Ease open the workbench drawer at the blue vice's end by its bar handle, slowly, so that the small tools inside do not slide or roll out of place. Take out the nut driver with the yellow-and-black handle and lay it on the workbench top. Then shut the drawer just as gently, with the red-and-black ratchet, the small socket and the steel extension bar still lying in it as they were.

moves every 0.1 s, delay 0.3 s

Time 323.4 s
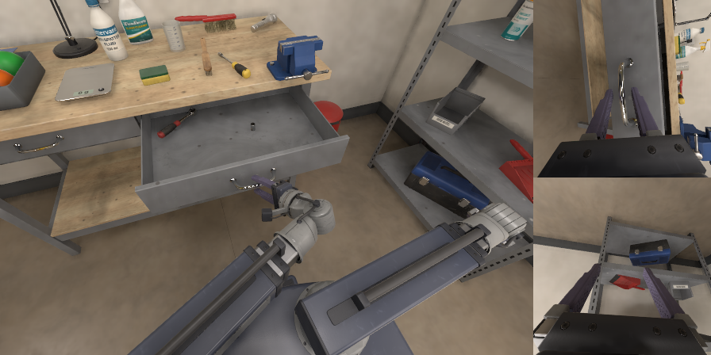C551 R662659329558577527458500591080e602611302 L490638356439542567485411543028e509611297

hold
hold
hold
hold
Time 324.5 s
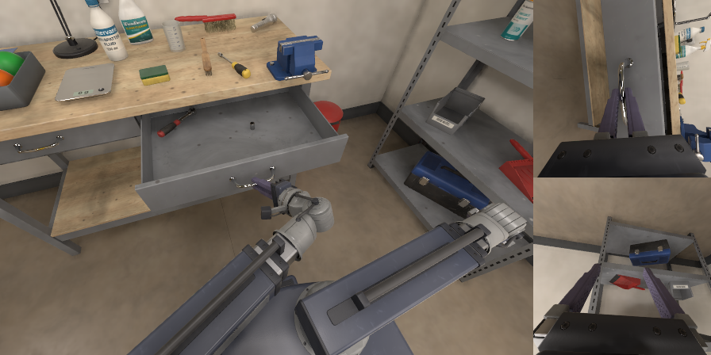C551 R662659329558577527458500591080e602611302 L489638359439542567486411543011e509611299

L491500524
L490500525
L490500525
L491500525
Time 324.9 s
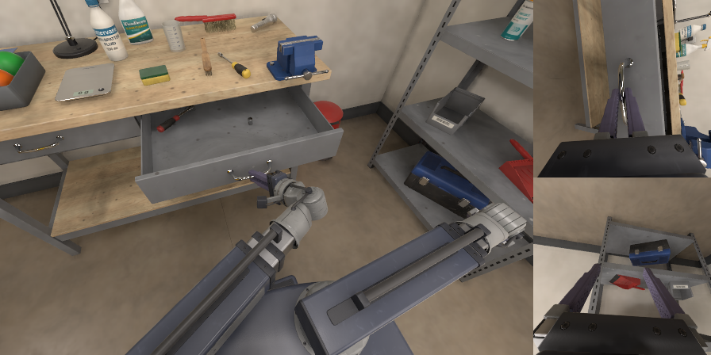C551 R662659329558577527458500591080e602611302 L486638367439542567486411543011e507611306

L491500524
L491500524
L490500525
L490500525
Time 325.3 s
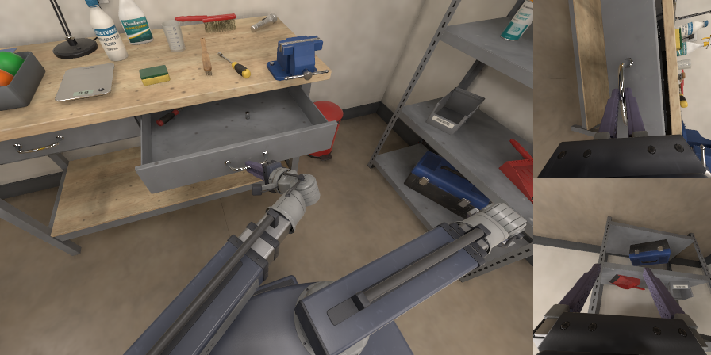C551 R662659329558577527458500591080e602611302 L483638376439542567486411543011e506611314

L490500525
L490500524
L490500524
L490500525
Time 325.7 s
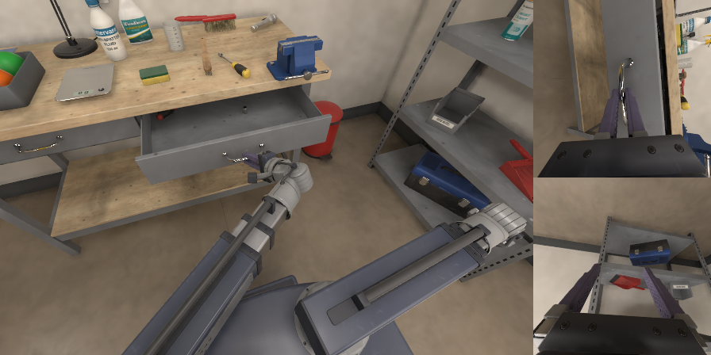C551 R662659329558577527458500591080e602611302 L479638386439542567486411543011e504611322

L490500525
L490500525
L490500525
L490500525
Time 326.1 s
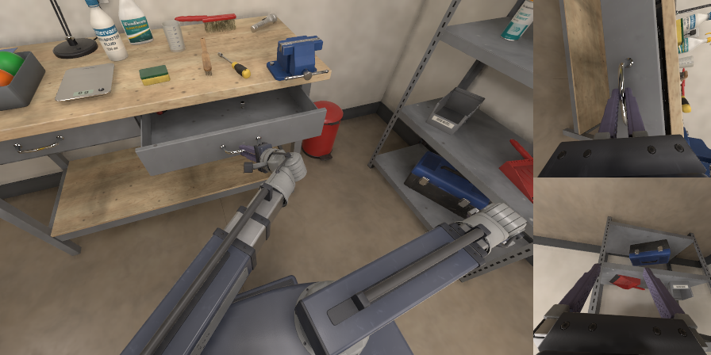C551 R662659329558577527458500591080e602611302 L476638394439542567486411544011e502611331

L490500525
L490500525
L490500525
L490500525
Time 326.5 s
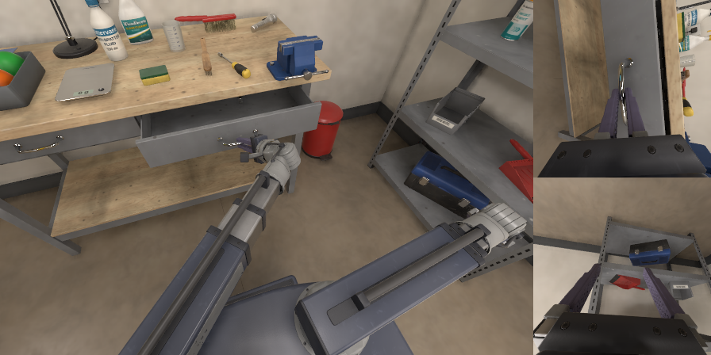C551 R662659329558577527458500591080e602611302 L473638405439542567486411544011e500611339

L490500525
L490500524
L490500524
L490500524
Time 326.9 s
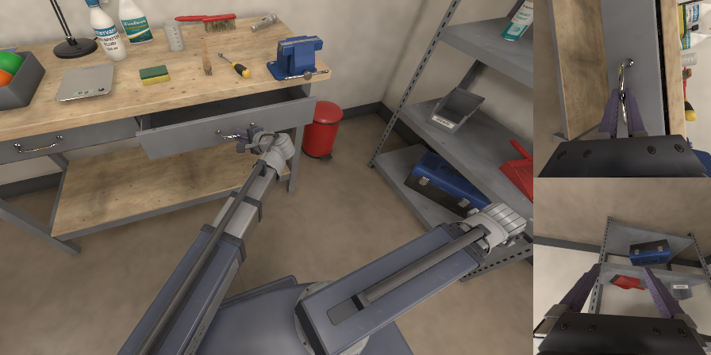C551 R662659329558577527458500591080e602611302 L470638413439542567486411544011e498611348

L490500525
L490500525
L490500525
L490500525
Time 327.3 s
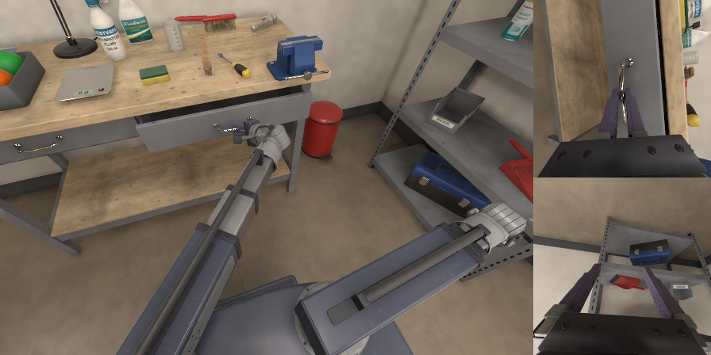C551 R662659329558577527458500591080e602611302 L467638421439542567486411544011e496611356

L490500525
L490500525
L490500525
L490500524
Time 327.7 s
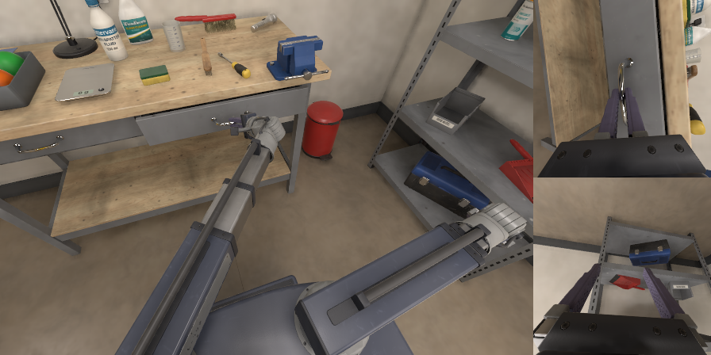C551 R662659329558577527458500591080e602611302 L464638431439542567486411544011e494611365

L490500523
L491500520
L492500518
L493500515
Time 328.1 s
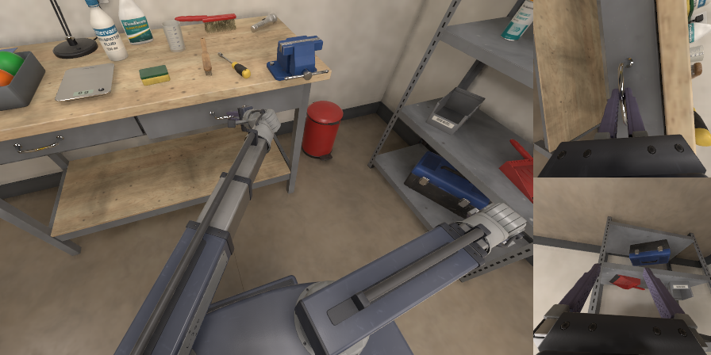C551 R662659329558577527458500591080e602611302 L461638439439542567486411544011e491611374

L494500513
L496500507
L497500504
L497500505
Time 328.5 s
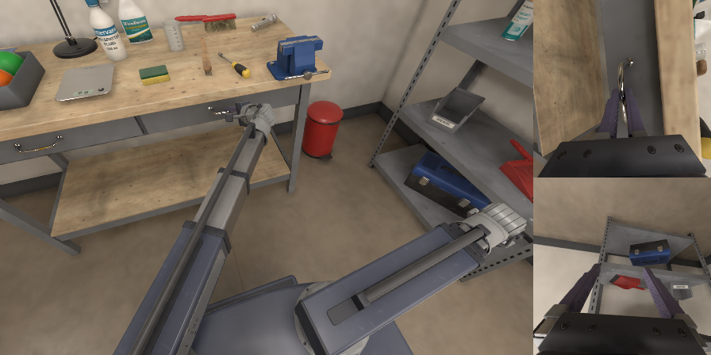C551 R662659329558577527458500591080e602611302 L459638446439542567486411543011e490611379

hold
hold
hold
L499500500500500500500
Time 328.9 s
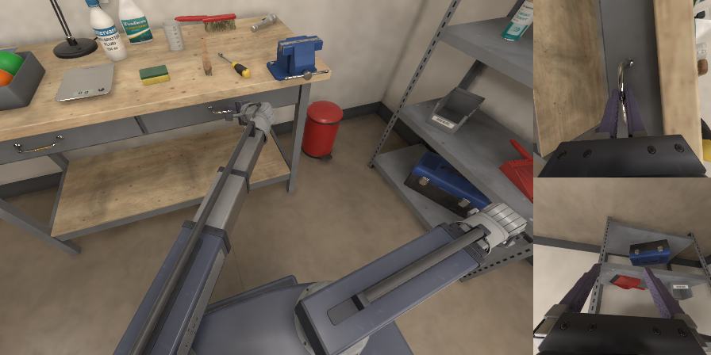C551 R662659329558577527458500591080e602611302 L459638446439543567486411544011e490611380

hold
hold
hold
L499500501
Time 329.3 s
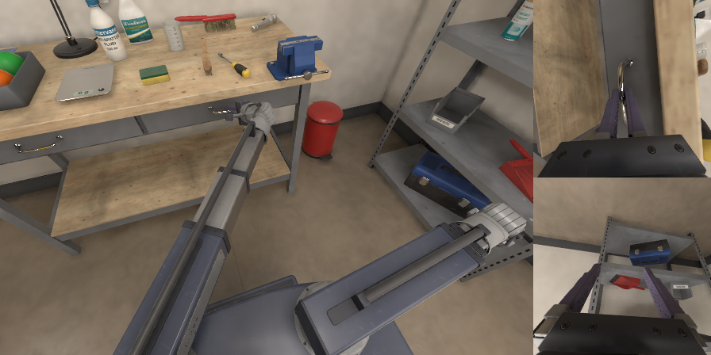C551 R662659329558577527458500591080e602611302 L459638446439542567486411544011e490611380

L499499500
hold
hold
hold
L499499500500500500523
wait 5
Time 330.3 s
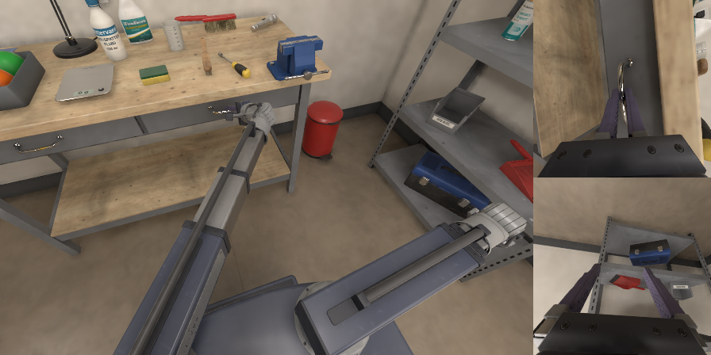C551 R662659329558577527458500591080e602611302 L459638446439542567487411544017e490611380

hold
hold
L501498498501500500500
L506493494503500501500
L512489485505499502500
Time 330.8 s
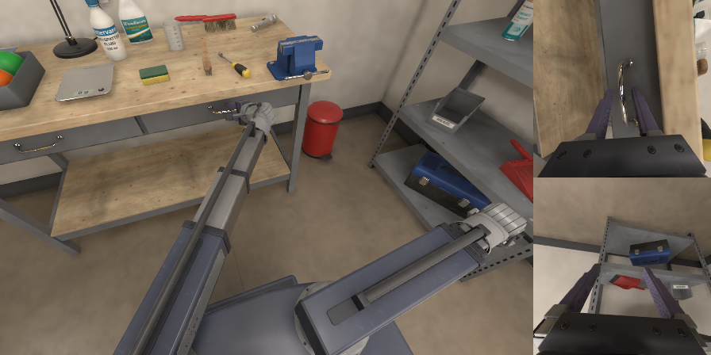C551 R662659329558577527458500591080e602611302 L459638446439542567487411544034e490611380

L518486473505499504500
L521487462505500504500
L520489457504500503500
L518493458
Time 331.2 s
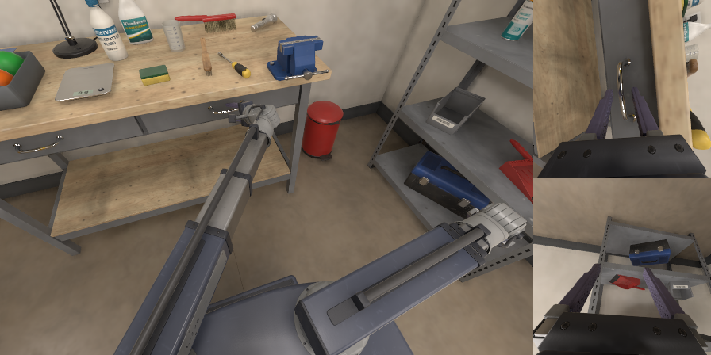C551 R662659329558577527458500591080e602611302 L464634439437536569490408539034e494611374

L514495464501500501500
L509497474501500501500
L504498486
hold
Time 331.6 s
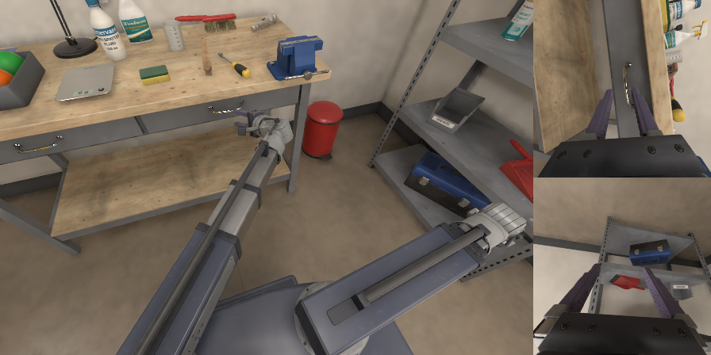C551 R662659329558577527458500591080e602611302 L471631423436532570492407536034e500611358

hold
hold
hold
hold
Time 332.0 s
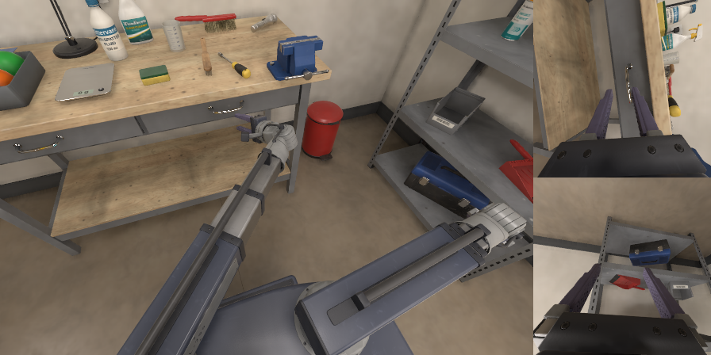C551 R662659329558577527458500591080e602611302 L472631421436532570492407535034e501611354

hold
hold
hold
hold
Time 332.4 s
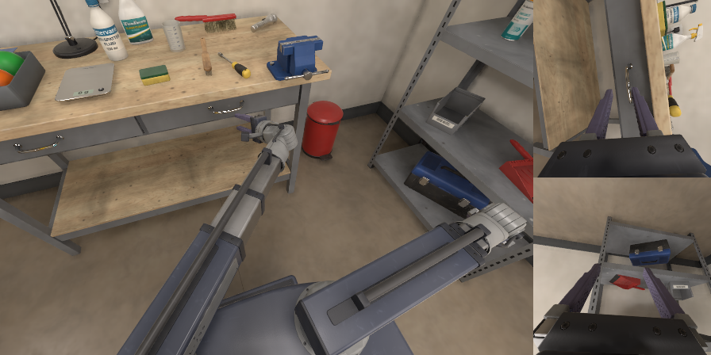C551 R662659329558577527458500591080e602611302 L472631421436532570492407535034e501611355

hold
hold
hold
hold
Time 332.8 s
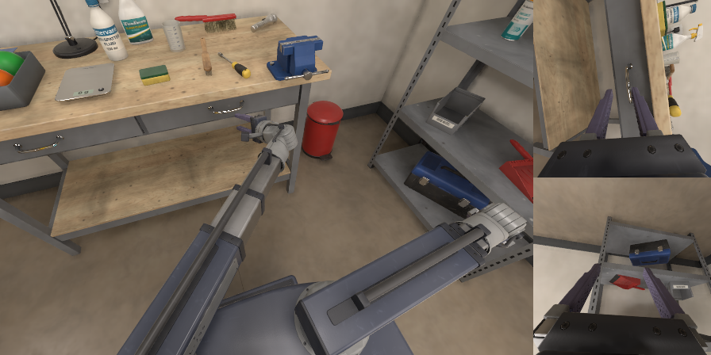C551 R662659329558577527458500591080e602611302 L472631421436532570492407535034e501611355

done
